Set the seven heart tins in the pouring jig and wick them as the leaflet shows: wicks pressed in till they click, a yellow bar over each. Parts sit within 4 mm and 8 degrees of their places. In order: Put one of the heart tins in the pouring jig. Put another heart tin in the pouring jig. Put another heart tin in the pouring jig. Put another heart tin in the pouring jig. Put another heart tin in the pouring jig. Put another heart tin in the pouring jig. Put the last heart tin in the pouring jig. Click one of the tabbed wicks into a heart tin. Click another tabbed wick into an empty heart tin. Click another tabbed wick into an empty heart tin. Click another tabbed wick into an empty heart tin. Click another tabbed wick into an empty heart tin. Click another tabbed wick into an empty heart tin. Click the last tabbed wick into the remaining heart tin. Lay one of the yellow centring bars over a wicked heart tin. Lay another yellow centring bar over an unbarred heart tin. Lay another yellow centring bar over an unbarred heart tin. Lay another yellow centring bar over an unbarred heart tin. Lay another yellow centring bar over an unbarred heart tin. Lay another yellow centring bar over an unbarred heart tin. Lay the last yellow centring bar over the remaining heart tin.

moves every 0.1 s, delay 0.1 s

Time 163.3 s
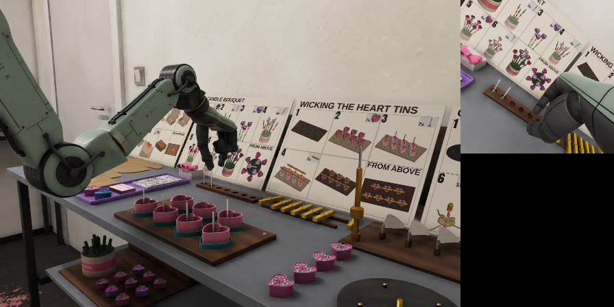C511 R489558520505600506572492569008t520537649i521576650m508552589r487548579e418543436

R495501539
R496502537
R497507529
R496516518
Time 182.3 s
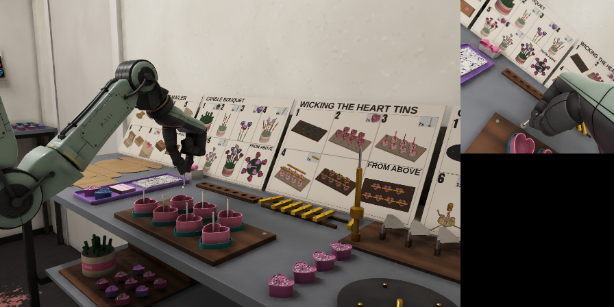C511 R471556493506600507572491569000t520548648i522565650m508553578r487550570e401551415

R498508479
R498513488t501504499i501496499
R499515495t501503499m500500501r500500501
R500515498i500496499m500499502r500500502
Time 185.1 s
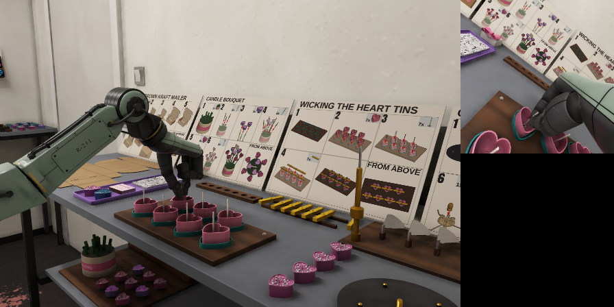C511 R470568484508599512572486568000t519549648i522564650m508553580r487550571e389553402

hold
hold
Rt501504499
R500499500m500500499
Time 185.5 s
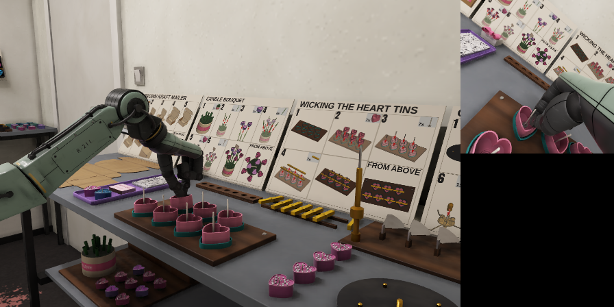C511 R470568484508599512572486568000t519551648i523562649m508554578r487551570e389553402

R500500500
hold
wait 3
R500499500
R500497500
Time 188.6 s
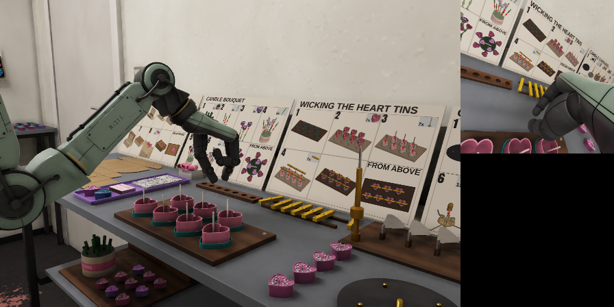C511 R495557476510599507596488526000t520543648i522569649m508552586r487548577e404551415

R531500492499518500500
R531499491499518500500
R531499490500518500500
R530501492500518500500
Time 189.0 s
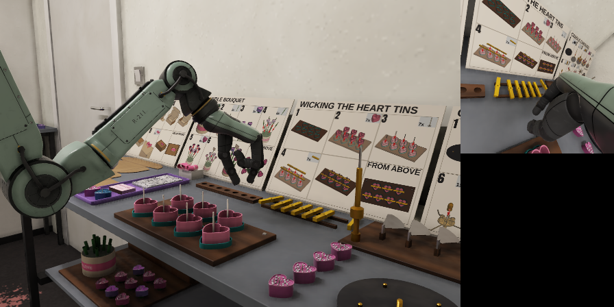C511 R509557472510599503599490499004t519539649i521573650m508553589r487549579e413548421

R529502494499518500500
R530503496499518500500
R533505496499517500500
R535507498499517500500
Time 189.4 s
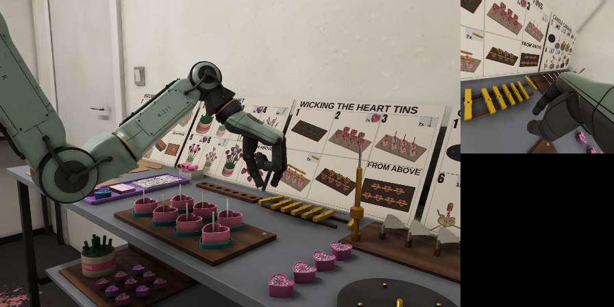C511 R522558469510600500595490472004t519539649i521573651m508553589r487549580e423544428

R536508500500518500500
R536508502500518500500
R535508503500518500500
R533507504500516500500
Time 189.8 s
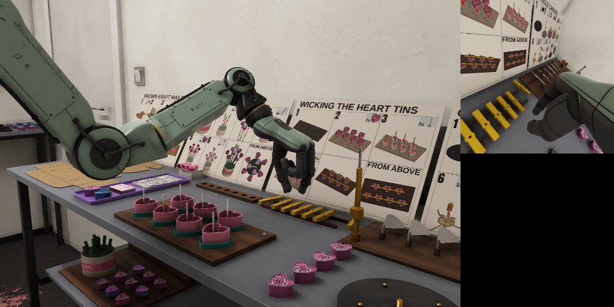C511 R537562469508600497584492447004t519539649i521573651m508553589r487549580e436535436

R531506504500514500500
R526507503500512500500
R519510501500510500500
R512514501500506500500
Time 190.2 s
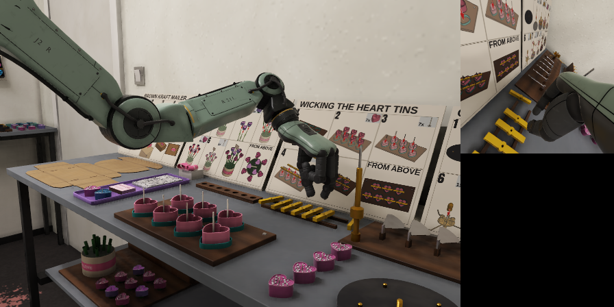C511 R550565470506600495572492431004t519539649i521573651m508553589r487549580e449522443

R506517501500502499500
R502515501
R500512501
R500507501500500500500
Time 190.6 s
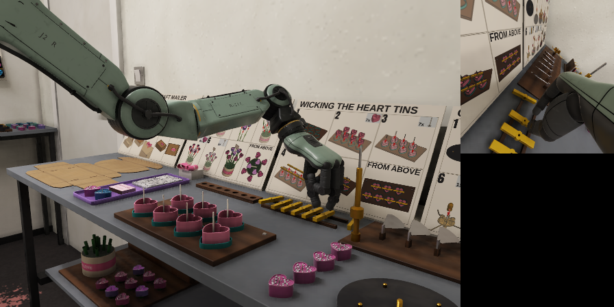C511 R552572470507600495569492428004t519539649i521573651m508553589r487549580e453518445

hold
R500501500
R500500500
hold
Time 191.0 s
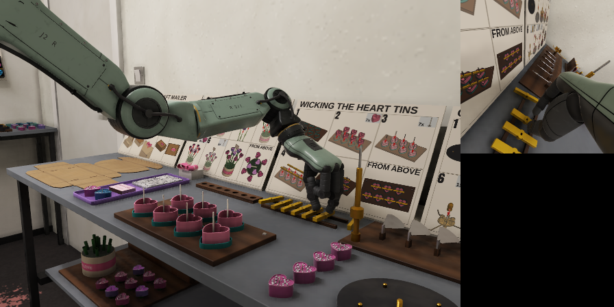C511 R552573470506600495569492428004t519539649i521573651m508553589r487549580e453518445

R500501500
R500504499
R499505499
R499505499
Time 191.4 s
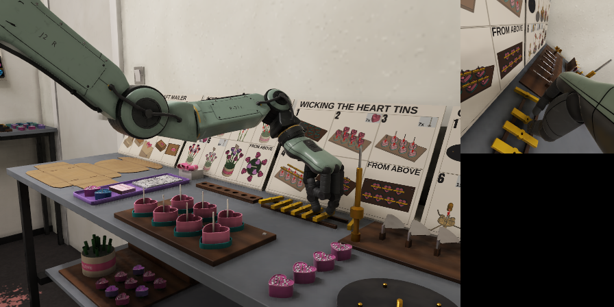C511 R552574470506600495569492428004t519539649i521573651m508553589r487549580e453518445

R500505499
R500505499
R500505500
R500505500
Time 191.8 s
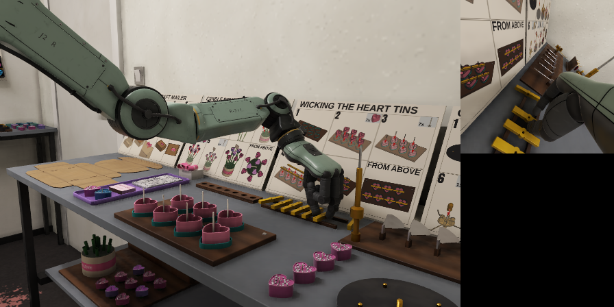C511 R552576470506600495569492428004t519539649i521573651m508553589r487549580e453518445

R500503500
hold
hold
R499500500t500504500i500496500
Rt500507500i501494500
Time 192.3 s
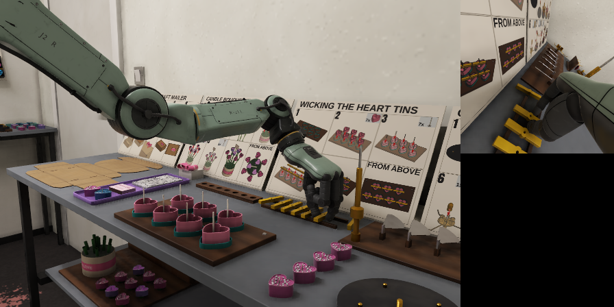C511 R552578470506600495569492428004t519539649i521573651m508553589r487549580e453518445

Ri501494500
Rt500502499i500497499
Rt501506498i501493498m500500499r500500499
Rt501510496i501490496m500500496r500500496
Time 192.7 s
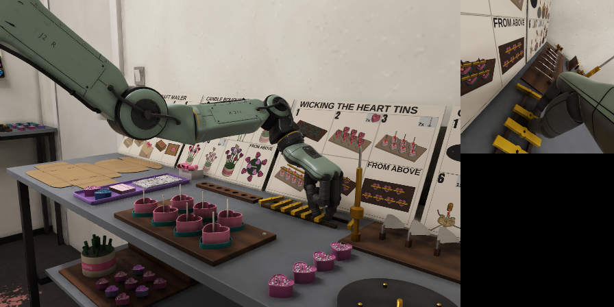C511 R552578470506600495569492428000t519542649i521570651m508553589r487549580e453518445

hold
R500496500t501511497i502489497m500500496r500500496
R499491500m500500496r500500497
R499486500m500500496r500500497
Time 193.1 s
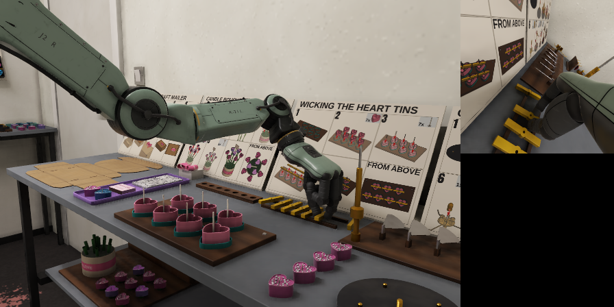C511 R552576470506600495569492428000t519543649i522569651m508553585r487549575e453518445

R499482499m500500496r500500497
R497478498500499500500m500500496r500501497
R495477496500497500500
R493483495500492500500m500500497r500501497
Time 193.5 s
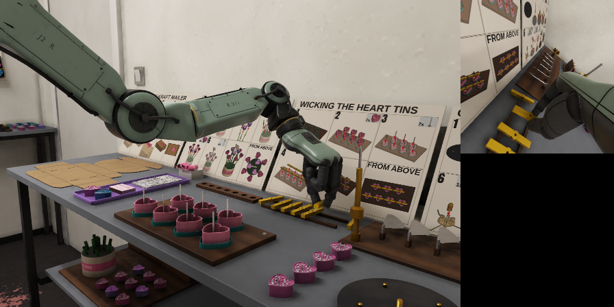C511 R551568469507600495570492429000t519543649i522569651m508553580r487549571e452520444

R490490494500486500500m500501497r500501497
R486492493500483500500
R483492491500482500500
R482492490500482500500t502511497r499501499
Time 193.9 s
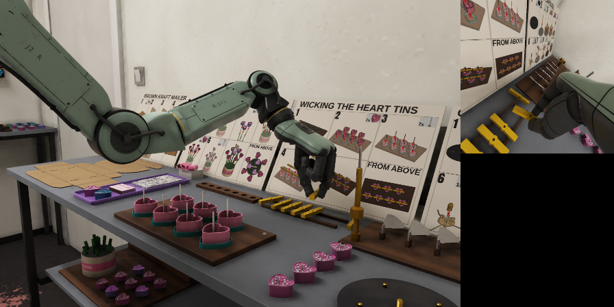C511 R546563466508600497583492445000t519543649i522569651m508554576r487551568e445528438

R483493490500483500500
R484493489500483501500
R483493488500482501500
R481493487500482500500
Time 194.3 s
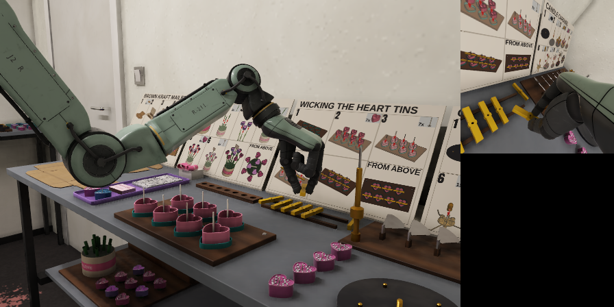C511 R539559462508600499595492470000t519543649i522569651m508554576r486551567e436537430

R480494488500482500500
R479495487500482500500
R477496486500483501500
R475498484500483501500
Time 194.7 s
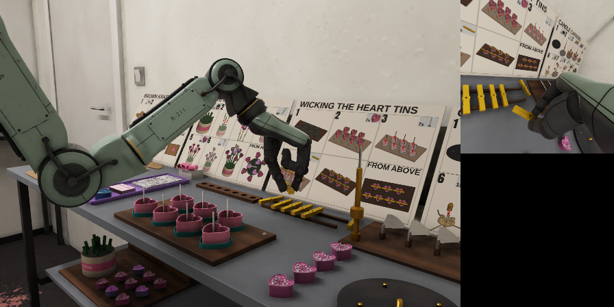C511 R530557457509600501600491497000t519543649i522569651m508554576r486551567e428543422

R473499482500482501500
R470500479500482501500
R468500478500482500500
R468500478500483501500
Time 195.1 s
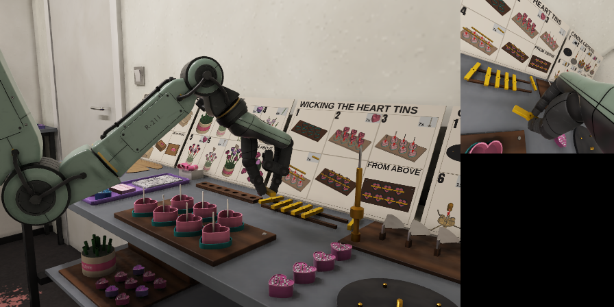C511 R517556449509600503597491524000t519543649i522569651m508554576r486551567e418548413

R470501478500483501500
R472502480500483501500
R473501482500485501500
R475501484500487502500
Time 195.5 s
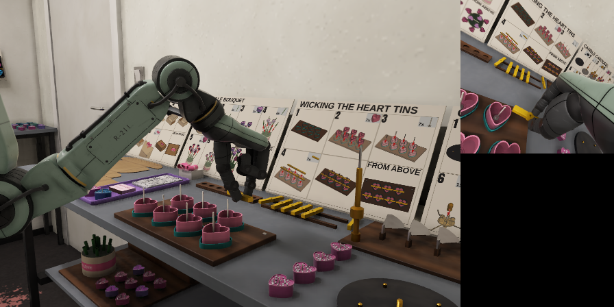C511 R504556440508600505587490548000t519543649i522569651m508554576r486551567e407551406

R478501486500488502500
R484502488500489501500
R489503490500491501500
R492506493500495502500
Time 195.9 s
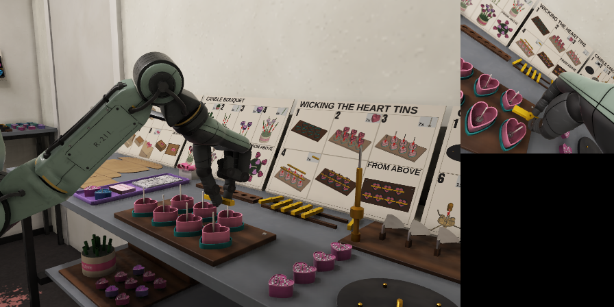C511 R495556435507600506577490563000t519543649i522569651m508554576r486551567e401552404

R495508495
R498508497
R500507500t503510497
R500505500
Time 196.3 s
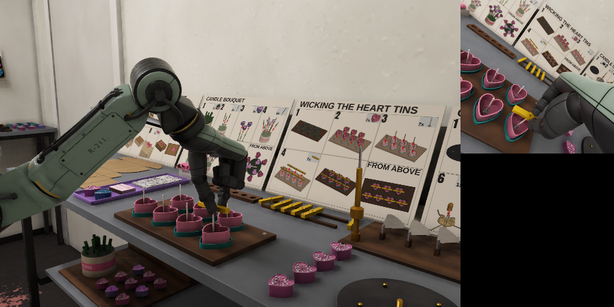C511 R493559433506600506575492565000t519543649i522569651m508554576r486551567e399552403

R500502500
hold
hold
hold
R500499499500501500500
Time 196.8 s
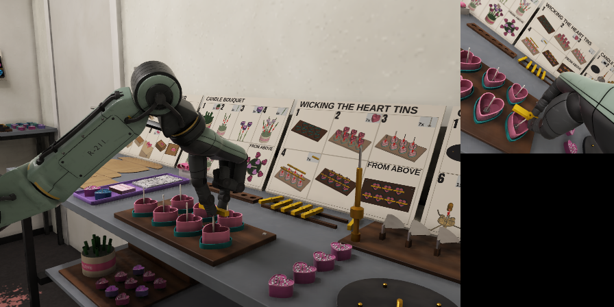C511 R493560433505600506575492565000t521543649i522569651m508554576r486551567e398552403

R499500499
hold
R500502500
R500503500
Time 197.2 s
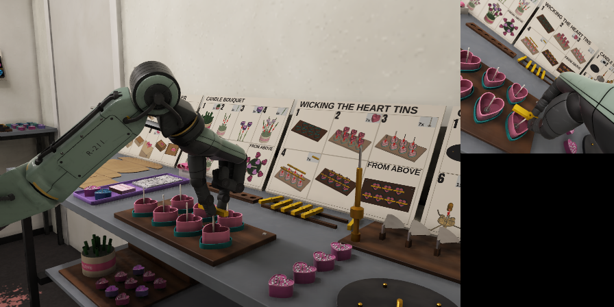C511 R493560433506600506576492565000t521543649i522569651m508554576r486551567e398552403

R500504500
R500505500
R500505500
R500504500
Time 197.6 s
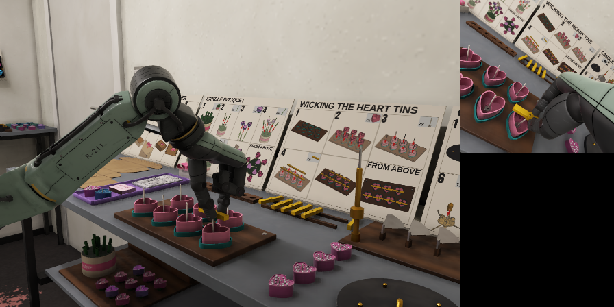C511 R493563433505600506576492565000t521543649i522569651m508554576r486551567e397552403

R500504500
R500505499
R499506499
R499505500
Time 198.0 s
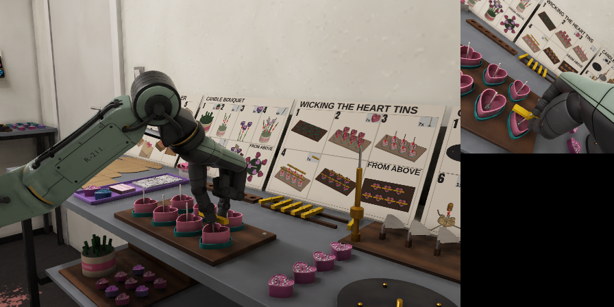C511 R493565432505600506576492565000t521543649i522569651m508554576r486551567e396552403

R499505500
R500505500
R500504500
R500503500
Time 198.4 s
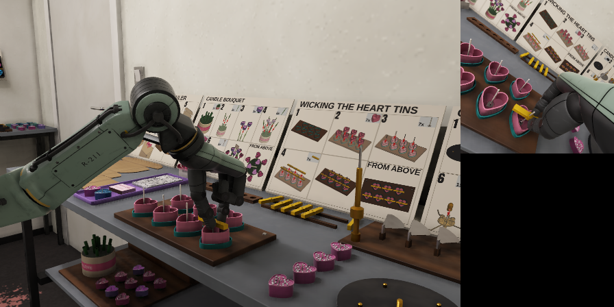C511 R493567432505600506576492565000t521543649i522569651m508554576r486551567e394553403

R500502500
hold
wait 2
R501501500
R501503500
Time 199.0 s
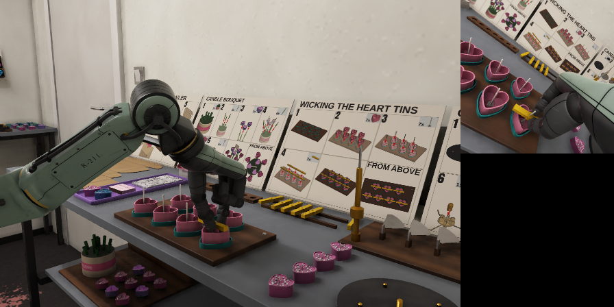C511 R493568432505600506576492565000t521543649i522569651m508554576r486551567e394553403

R501503501
R500502501
R500500500
hold
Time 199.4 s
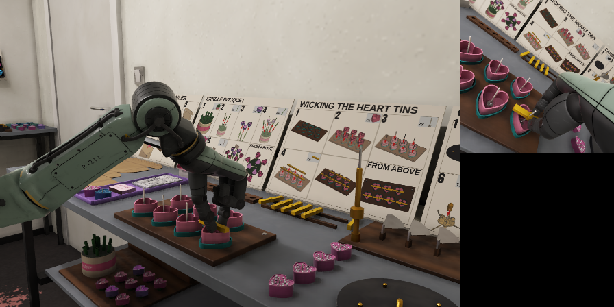C511 R493568433506600506576492565000t521543649i522569651m508554576r486551567e393553403

hold
hold
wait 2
Rt501506499i501493498
Rt500501500i500499500
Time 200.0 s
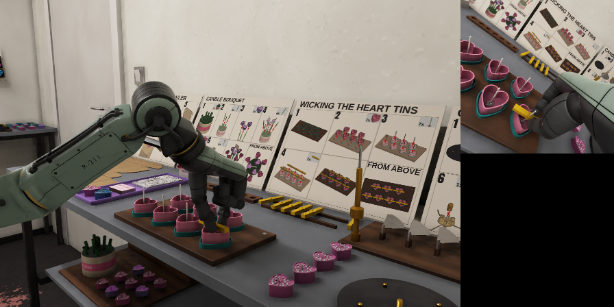C511 R493568432505600506576492565000t521543649i522569651m508554576r486551567e393553403

Rt500499500i500501500
hold
Rt500499500i500501500
Rt500499500
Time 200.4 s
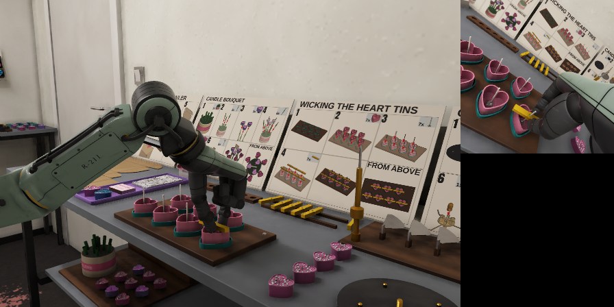C511 R493568432505600506576492565002t520541649i522570651m508554576r486551567e394553403

Rt500496500i499504500
Rt500495500i499504499
Ri500503500
Rt501496500i500501500
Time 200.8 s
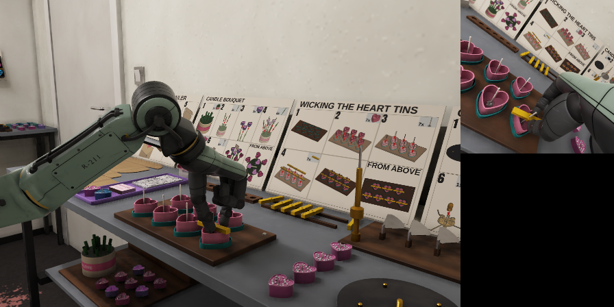C511 R493568432505600506576492565006t520539649i521573651m508554576r486551567e394553403

hold
hold
hold
R500494500
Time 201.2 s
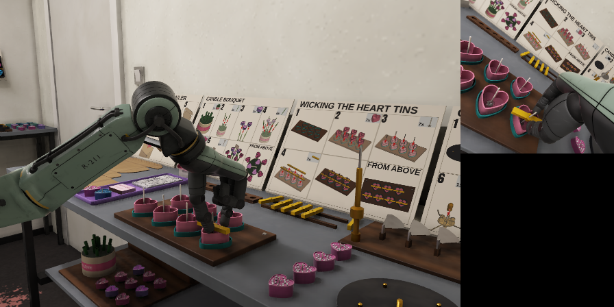C511 R493568432505600506576492565008t521537649i521574651m508554576r486551567e394553403

R500487500
R500479500t499502500m500499503r500499503
R501475502500501500500t499503500i500499499m500497505r500499506
R506479506500505500500t499504500m500499509r500499507
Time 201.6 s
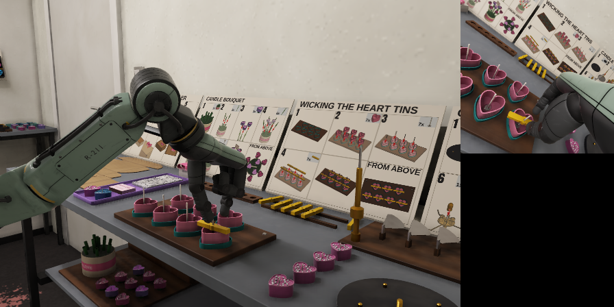C511 R493561433506600506576491564008t521537649i521574651m508553578r486551569e396552403

R513487511500510500500t499502500m500501506r501499507
R519494516500515500500m500500504r501499506
R522497519500517500500m500500503r501498505
R522499518500518500500m500500503r500499503
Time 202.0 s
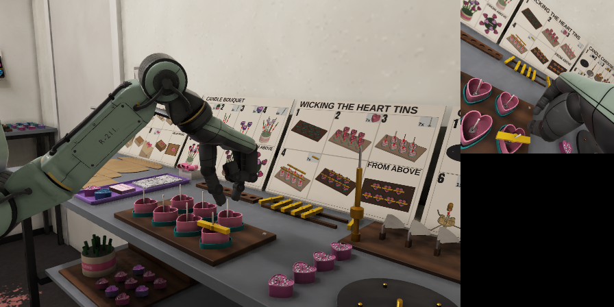C511 R500556438506600505586492550004t520539649i521573650m508552585r487549578e402552404

R523500517500518499500m500500503
R523501517500518499500m500500503
R523501519500518499500
R522501519500518499500
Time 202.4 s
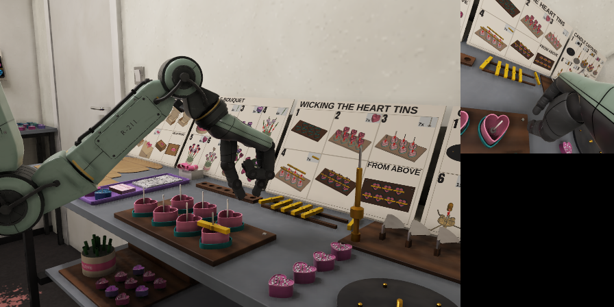C511 R510556445507600503597492525004t520539649i521573650m508552589r487548580e409550409

R521501519500518500500
R521501518500518500500
R521501517500518499500
R520502516499517499500
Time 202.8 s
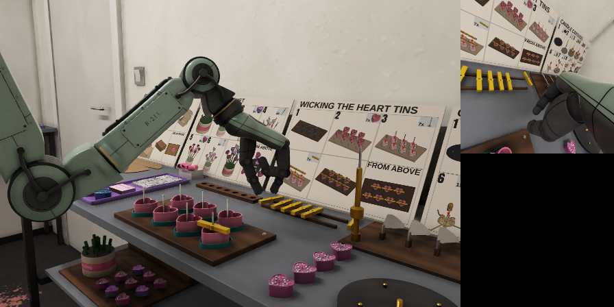C511 R519557453508600501600492497004t520539649i521573650m508552590r487548580e418548416

R520502517499517500500
R521502519500518499500
R523502520500518499500
R524504520500518500500
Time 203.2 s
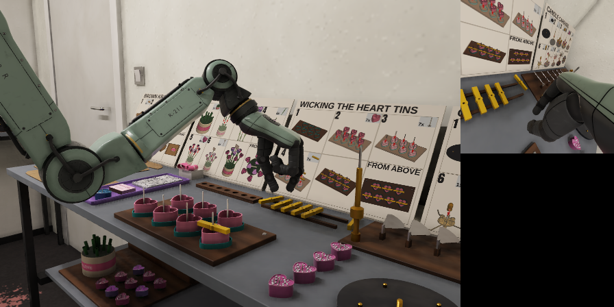C511 R529558460508600498595492470004t520539649i521573650m508552590r487548580e427543425

R524506520500518500500
R523508520500517499500
R521509520500517499500
R519509518500517500500
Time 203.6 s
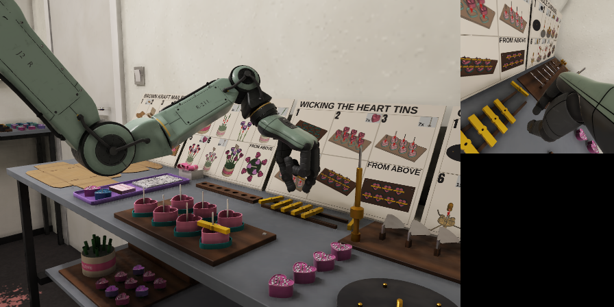C511 R539561469507600496583492445004t520539649i521573650m508552590r487548580e438533436

R517509516500516500500
R514510512500512499500
R510511508500509499500
R505514505
